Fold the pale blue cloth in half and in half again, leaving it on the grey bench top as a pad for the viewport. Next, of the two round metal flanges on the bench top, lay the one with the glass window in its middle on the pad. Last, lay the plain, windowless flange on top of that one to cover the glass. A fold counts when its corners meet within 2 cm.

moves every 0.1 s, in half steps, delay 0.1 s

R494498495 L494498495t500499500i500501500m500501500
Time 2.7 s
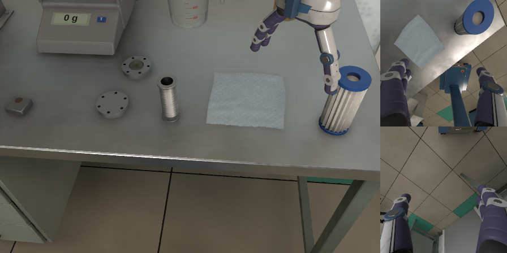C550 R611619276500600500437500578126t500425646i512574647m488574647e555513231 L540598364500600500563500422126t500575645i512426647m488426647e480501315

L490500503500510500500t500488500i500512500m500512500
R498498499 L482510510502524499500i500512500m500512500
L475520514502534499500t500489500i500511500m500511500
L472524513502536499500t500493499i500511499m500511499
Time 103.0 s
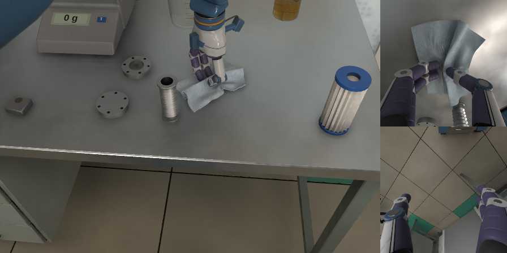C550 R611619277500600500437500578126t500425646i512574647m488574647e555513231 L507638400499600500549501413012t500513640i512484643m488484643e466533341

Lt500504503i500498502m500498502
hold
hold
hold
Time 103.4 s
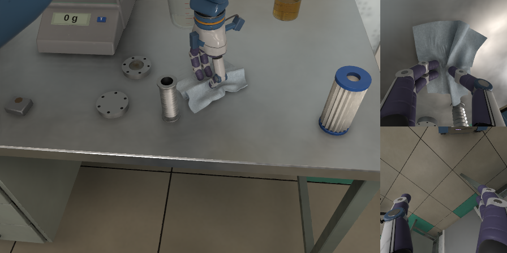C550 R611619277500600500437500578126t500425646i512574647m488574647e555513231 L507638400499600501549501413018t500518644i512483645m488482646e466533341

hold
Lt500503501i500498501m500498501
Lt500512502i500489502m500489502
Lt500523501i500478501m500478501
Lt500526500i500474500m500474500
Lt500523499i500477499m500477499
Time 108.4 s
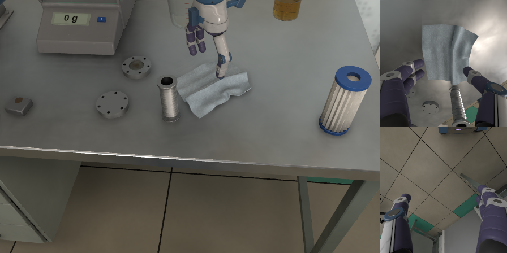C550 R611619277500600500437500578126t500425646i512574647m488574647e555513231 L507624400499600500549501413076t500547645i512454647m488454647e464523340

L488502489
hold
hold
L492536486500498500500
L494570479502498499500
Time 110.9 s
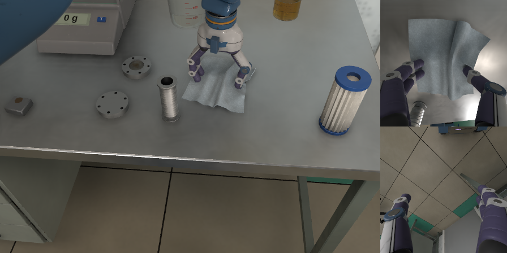C550 R611619277500600500437500578126t500425646i512574647m488574647e555513231 L512638400499600501594501467076t500547646i512454647m488454646e469536339

L476518468495462506500
L474518468494460508500t500500499
L474518470494462508500
L476518468494462506500
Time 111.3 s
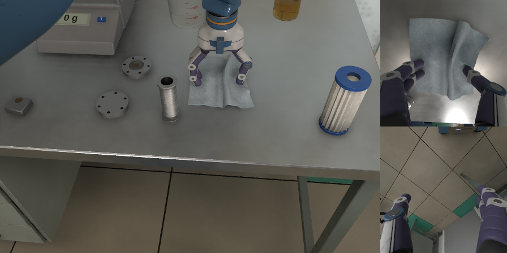C550 R611619277500600500437500578126t500425646i512574647m488574647e555513231 L513638399499600501600501494076t500547646i512454647m488454646e470536339

L475518466494460506500
L473518466494460506500
L474518468494462506500t500500501
L474518468494460506500
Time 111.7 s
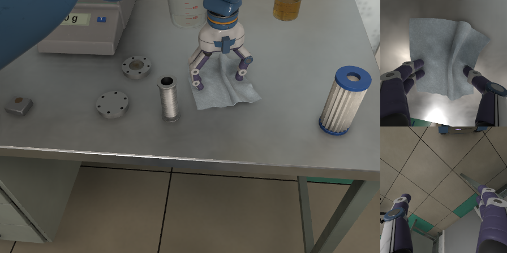C550 R611619277500600500437500578126t500425646i512574647m488574647e555513231 L513638399498600500598502521076t500547645i512454647m488454646e470537339

L474518468494464506500
L473518466494476506500
hold
hold
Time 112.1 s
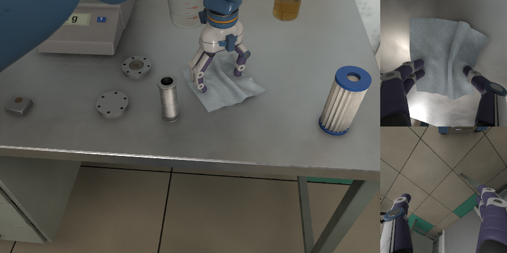C550 R611619277500600500437500578126t500425646i512574647m488574647e555513231 L513638400499600500590501543076t500547646i512454647m488454646e470538339

Lt500506500i500494500m500494500
Lt500521499i500482500m500482500
Lt500523499i500482500m500482500
Lt500521497
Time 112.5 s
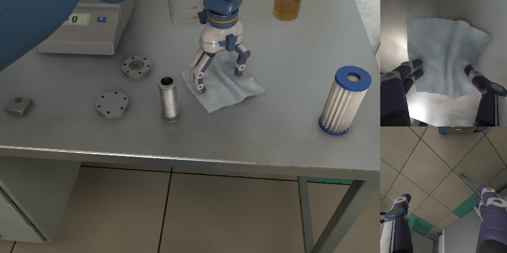C550 R611619277500600500437500578126t500425646i512574647m488574647e555513231 L513638400499600500590501544089t500554646i512448647m488448647e470538339

Lt500512497
L472518464m500498500
Lt500502499
Lt500499500
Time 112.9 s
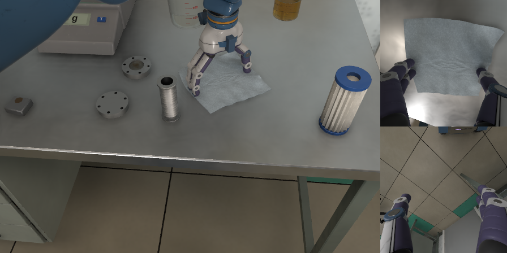C550 R611619277500600500437500578126t500425646i512574647m488574647e555513231 L513638400498600499590502544121t500574643i512436647m488436647e470538339

Lt500498501i500499500m500499500
Lt500497502
Lt500495502i500499499
Lt500495502
Lt500491503i500503501m500504501
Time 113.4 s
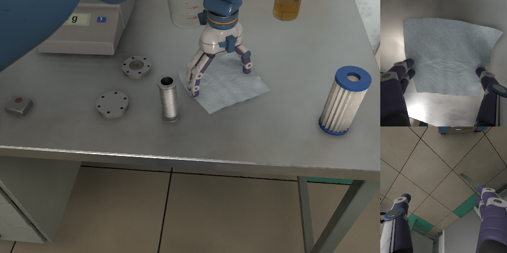C550 R611619277500600500437500578126t500425646i512574647m488574647e555513231 L513638399498600499590502544120t500572644i512435646m488435647e470538339

Lt500487504i500507502m500507502
Lt500487503i500508502m500508502
hold
Lt500495500i500502500m500503500
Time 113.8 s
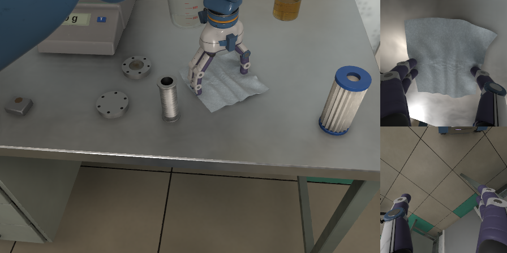C550 R611619277500600500437500578126t500425646i512574647m488574647e555513231 L513637400499600500590501544104t500562647i512441648m488441648e470538339

Lt500498500m500500499
Lt500500499i500499499
hold
Li500500499m500500499
L472512464m500501499
L472502464
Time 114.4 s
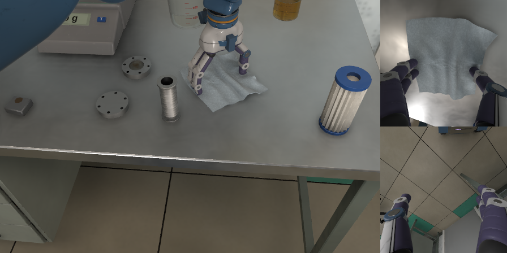C550 R611619277500600500437500578126t500425646i512574647m488574647e555513231 L513637400499600500590501544102t500561646i512442647m488442647e470538339

L473488466t500499500i500501500
L474480470495500506500t500504500i500494500m500494500
L476490470t500506500i500492500m500492500
hold
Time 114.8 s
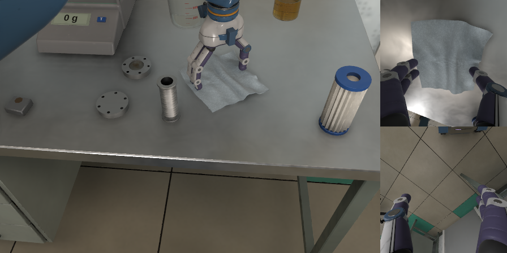C550 R611619277500600500437500578126t500425646i512574647m488574647e555513231 L513633400498600500590502544102t500561646i512442647m488442647e469533339

Lt500502499
hold
L477510473495502504500t500493500i500505500m500505500
L480496475495514504500t500486500i500511500m500511500
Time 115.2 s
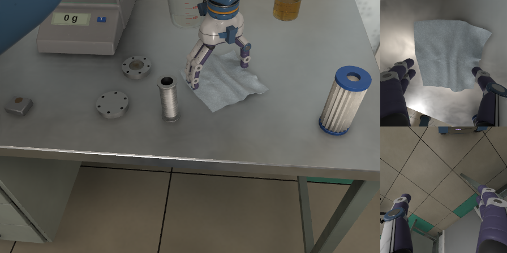C550 R611619277500600500437500578126t500425646i512574647m488574647e555513231 L513632399498600500590502544113t500566646i512435647m488435647e469532339

L480482477497526503500i500511500m500511500
L480478477497534503500i500511500m500511500
L480484475495534504500t500497500i500511500m500511500
L480492477495534504500t500497500i500511500m500511500
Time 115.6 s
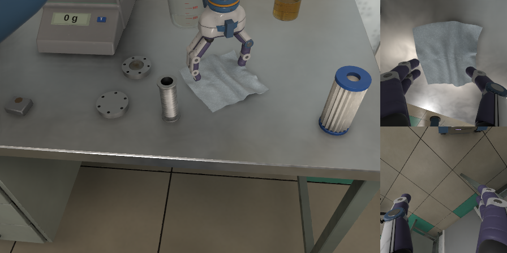C550 R611619277500600500437500578126t500425646i512574647m488574647e555513231 L513628399498600501596502528089t500552646i512447647m488447647e468528339

L481498479495536504500t500495500i500511500m500511500
L481502479494536502500t500493500i500511500m500512500
L483504478496536501500t500492500i500512500m500512500
L483506478497534503500t500492500i500512500m500512500
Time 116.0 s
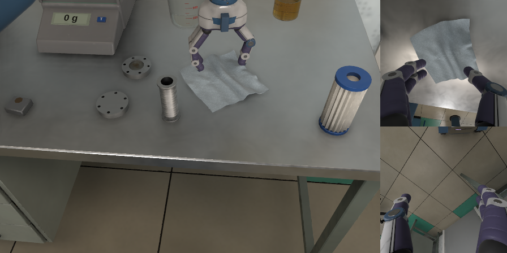C550 R611619277500600500437500578126t500425646i512574647m488574647e555513231 L513625399498600500600502502071t500548646i512460647m488460647e468526339

L483506480497534503500t500492500i500510500m500505500
L483504480497536503500t500489500m500506500
L483504480496536501500t500488500
L484504482496534501500t500497499i500504499m500504499
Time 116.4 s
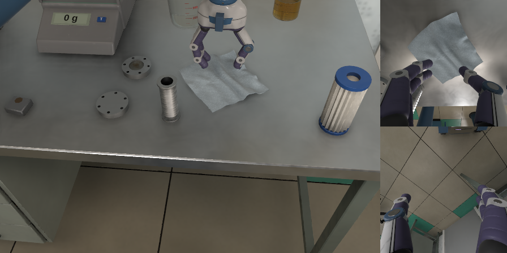C550 R611619277500600500437500578126t500425646i512574647m488574647e555513231 L513624399498600501597502476049t500537646i512472647m488470647e468525338

L484504482497534503500t500489497i500511497m500512497
L484502482497534503500t500496499i500503499m500503499
L484502482496534501500t500489498i500506499m500506499
L484504482496534501500t500501501i500494501m500495501
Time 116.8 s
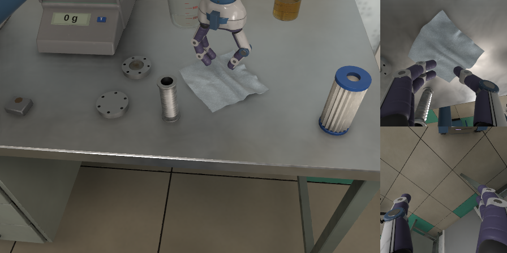C550 R611619277500600500437500578126t500425646i512574647m488574647e555513231 L513624399499600501588502452031t500527644i512479645m488479645e467524338

L484504482497536503500i500495501
L485504484497536503500m500495501
L485504484498534501500t500502501
L484504482498534501500
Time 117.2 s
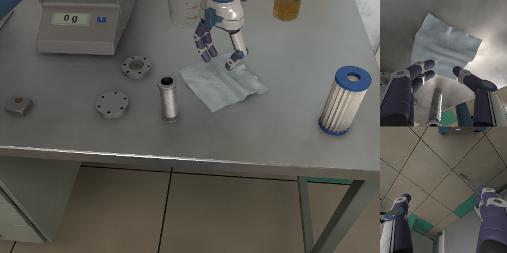C550 R611619277500600500437500578126t500425646i512574647m488574647e555513231 L513623399499600501572501431035t500527645i512475646m488475646e467524338

L485502484496536501500
L487500485497534503500
L487502483499532502500
L487504483498520501500
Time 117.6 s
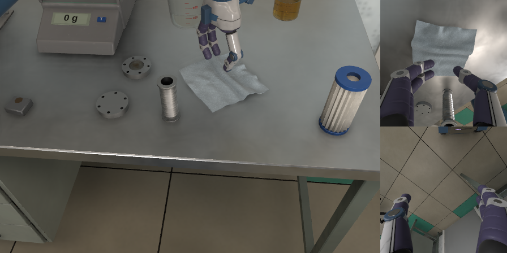C550 R611619277500600500437500578126t500425646i512574647m488574647e555513231 L513622399500600500552501414037t500528645i512474646m488474646e467523338

hold
L485504486497500503500
hold
hold
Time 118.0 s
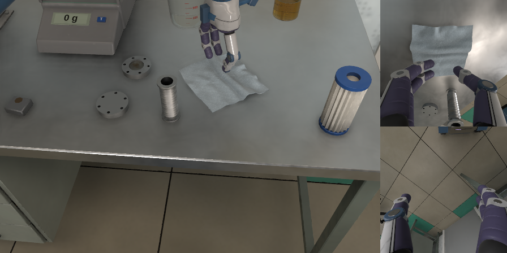C550 R611619277500600500437500578126t500425646i512574647m488574647e555513231 L513622398500600500543500410037t500528645i512474646m488474646e467523338

L484550490497500503500
L483590493495500504500
L483588491495500504500
L485554484
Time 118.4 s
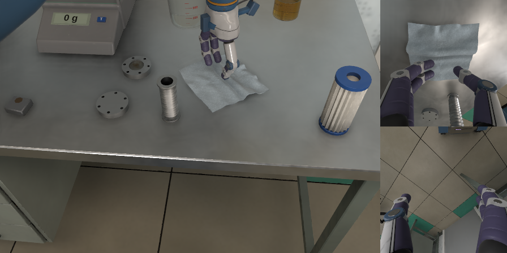C550 R611619276500600500437500578126t500425646i512574647m488574647e555513231 L513631400499600499543500410037t500528645i512474646m488474646e469532339

L483532478497500503500
L479522473
L476520468
hold
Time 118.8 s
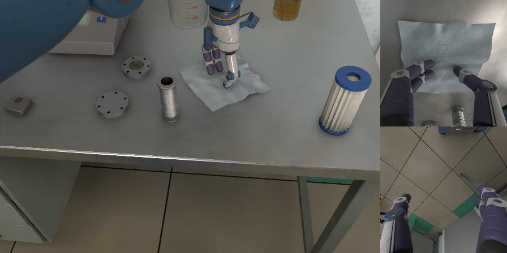C550 R611619277500600500437500578126t500425646i512574647m488574647e555513231 L514638402499600499543500410037t500528645i512474646m488474646e470542339

hold
Lt500497500i500502500m500503500
Lt500495500i500504500m500504500
Lm500504500
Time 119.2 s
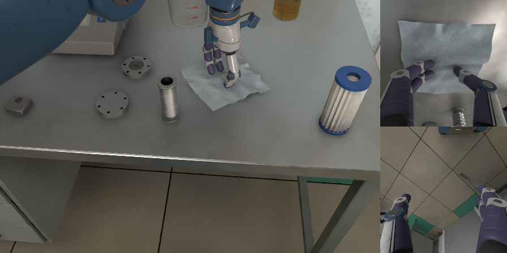C550 R611619277500600500437500578126t500425646i512574647m488574647e555513231 L514638402499600500543500410036t500527645i512475646m488474646e470543339

Lt500495500i500504500m500504500
Lt500496500i500504500m500504500
Lt500496500m500504500
Lt500496500i500504500m500504500
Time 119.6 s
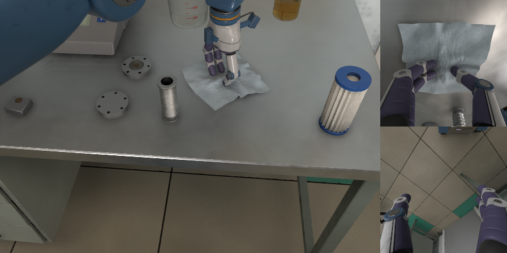C550 R611619276500600500437500578126t500425646i512574647m488574647e555513231 L514638402499600500543500410025t500521645i512479646m488479646e470543339

Lt500496501i500503501m500504501
Lt500496501i500503501m500504501
Lt500496500i500504500m500504500
Lt500495500i500505500m500505500
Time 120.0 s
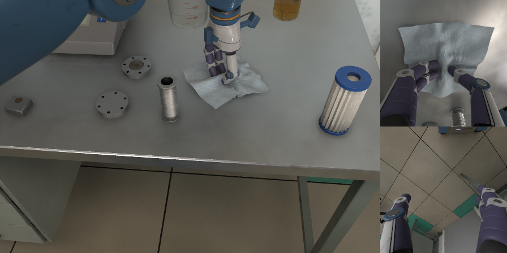C550 R611619276500600500437500578126t500425646i512574647m488574647e555513231 L514637402499600500543500410016t500516646i512483647m488484647e470543339

Lt500495500i500505500m500505500
Lt500496500i500504500m500505500
Lt500496500i500504500m500505500
Lt500496500i500504500m500505500
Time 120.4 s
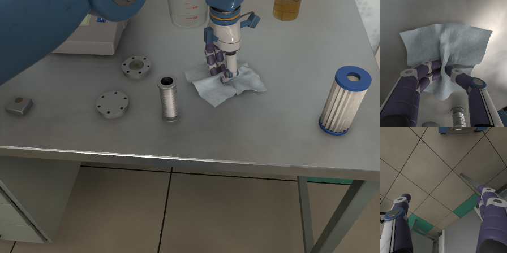C550 R611619277500600500437500578126t500425646i512574647m488574647e555513231 L514638402499600500543500410005t500511645i512488646m488489647e470543339

Lt500496500i500504500m500505500
Lt500496500i500504500m500505500
Lt500495500i500505500m500505500
Lt500500499i500505500m500506500
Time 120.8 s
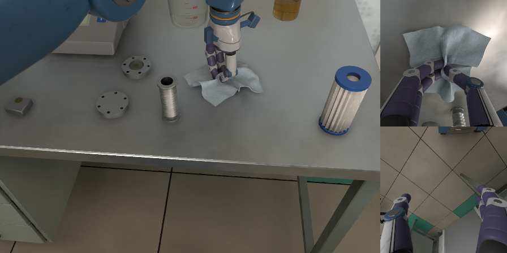C550 R611619276500600500437500578126t500425646i512574647m488574647e555513231 L514637402499600500543500410000t500508646i512492647m488493647e470543339

Lt500500499i500506499m500501499
Li500507499
Lt500494498i500503498m500504498
Lt500491497i500504498m500507498
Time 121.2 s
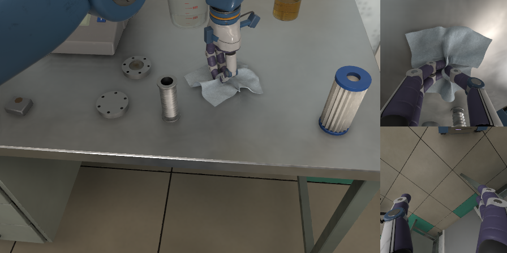C550 R611619277500600500437500578126t500425646i512574647m488574647e555513231 L514637402499600500543500410000t500510646i512495647m488494647e470543339

hold
hold
hold
L472508463
L473500458493500504500
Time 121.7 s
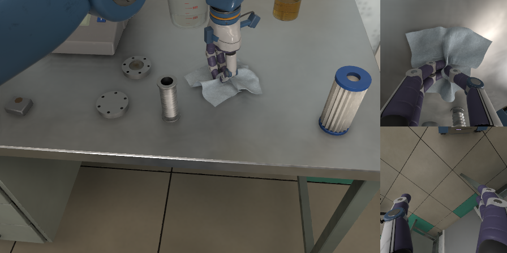C550 R611619276500600500437500578126t500425646i512574647m488574647e555513231 L514637402499600500543500410000t500509646i512494647m488495647e470543339

L475490459
L476486457492500502500
L478484456
L480486456
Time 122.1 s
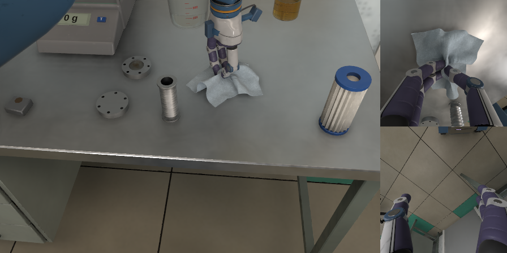C550 R611619277500600500437500578126t500425646i512574647m488574647e555513231 L515632401501600499542499409000t500508646i512494647m488495647e470536339

L482486455490500503500
L484486455
L485482457490498503500
L485482458
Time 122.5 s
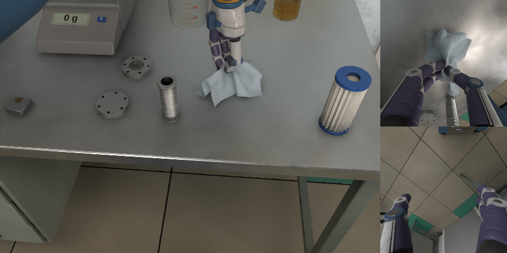C550 R611619277500600500437500578126t500425646i512574647m488574647e555513231 L517626398502600498542497409000t500508646i512494647m488495647e469529338

L483494463
L481506470493500504500
hold
hold
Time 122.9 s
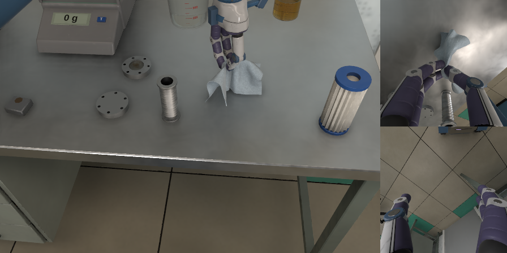C550 R611619277500600500437500578126t500425646i512574647m488574647e555513231 L517622395502600496543496410000t500508646i512494647m488495647e469525338

hold
hold
L483508480
hold
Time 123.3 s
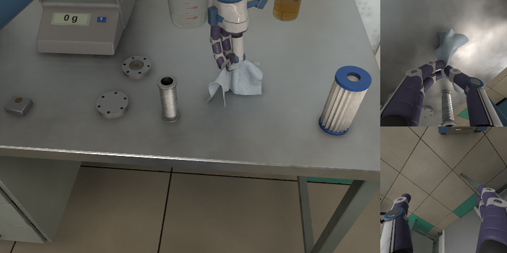C550 R611619277500600500437500578126t500425646i512574647m488574647e555513231 L517623395502600496543495410000t500508646i512494647m488495647e469525338

L482508481
L481508479497500503500
hold
hold
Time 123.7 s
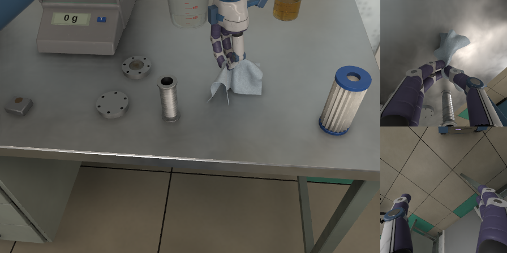C550 R611619277500600500437500578126t500425646i512574647m488574647e555513231 L517622396502600496543495410000t500508646i512494647m488495647e469525338

hold
hold
hold
hold
hold
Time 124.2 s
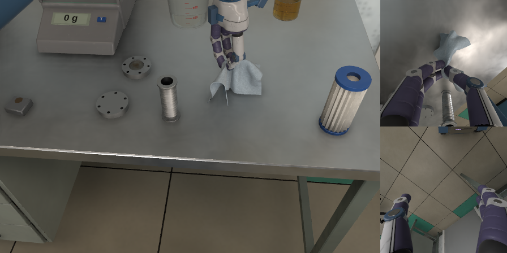C550 R611619277500600500437500578126t500425646i512574647m488574647e555513231 L517622396502600496543495410000t500508646i512494647m488495647e469525338

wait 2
L482496481
L483484480
L485478477497500503500
L485480471499502502500
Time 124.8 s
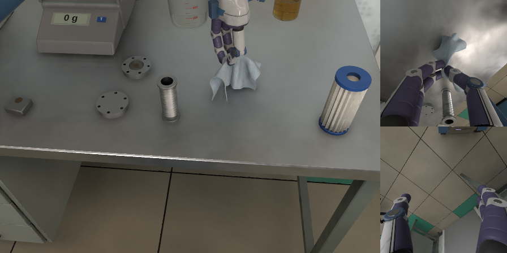C550 R611619277500600500437500578126t500425646i512574647m488574647e555513231 L517619396502600496543496410000t500508646i512494647m488495647e468523337

L487482458501506502500
L489490445501510502500
L491496438501512502500
L491500436501512502500
